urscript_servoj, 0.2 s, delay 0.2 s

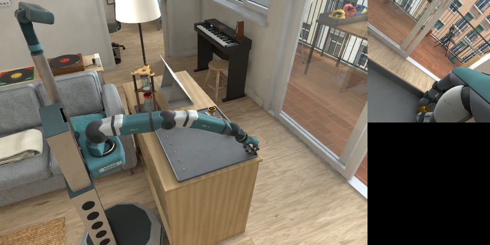R joints 22 80 34 26 0, 809 -291 26, 4 -2 -100, 92 -38 5, 9, tips 15 34 124, 22 59 126, 4 57 125. Torso joints 631. Base. Camera -37 -1041 1094, 38 69 -62, 86 -51 -4
servoj([0.3897, 1.3920, 0.5954, 0.4602, 0.0004])
rq_move(230)
set_thumb([0.015, 0.034, 0.124])
set_index([0.022, 0.059, 0.126])
set_middle([0.004, 0.057, 0.125])
set_torso([0.631])
set_base([0.000, 0.000, 0.0000])

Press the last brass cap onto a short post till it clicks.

servoj([0.3903, 1.3473, 0.6384, 0.4617, 0.0000])
rq_move(255)
set_thumb([0.015, 0.043, 0.122])
set_index([0.021, 0.051, 0.123])
set_middle([0.004, 0.054, 0.123])
